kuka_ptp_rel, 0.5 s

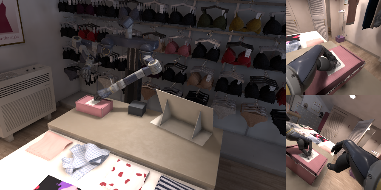R joints 64 100 -114 125 -12 -33 118, 501 -130 209, 49 33 -81, 79 23 57, 41, tips 15 19 124, 24 75 126, 6 75 125, -10 40 66, -22 39 60. L joints 34 88 -121 89 -12 -10 148, 560 3 95, 5 -63 -77, -95 20 -22, 0, tips 16 -47 123, 22 -52 126, 6 -48 124, -10 -43 56, -22 -42 51. Torso joints 616. Base. Camera 1753 914 820, -84 -35 -41, -42 91 7

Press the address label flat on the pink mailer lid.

R: PTP_REL {A1 -0.03, A2 -0.80, A3 -0.61, A4 -0.08, A5 -1.04, A6 -0.30, A7 0.08}
R: GRIP(41.4)
L: PTP_REL {A1 3.29, A2 5.13, A3 0.06, A4 6.51, A5 6.22, A6 -1.51, A7 -3.45}
L: SET_thumb({thumb_x -0.2, thumb_y 3.6, thumb_z 2.4})
L: SET_index({index_x 0.7, index_y -1.3, index_z 0.5})
L: SET_middle({middle_x 0.6, middle_y -2.1, middle_z 0.2})
L: SET_ring({ring_x 0.5, ring_y 0.4, ring_z 1.3})
SET_torso({t1 4.1})
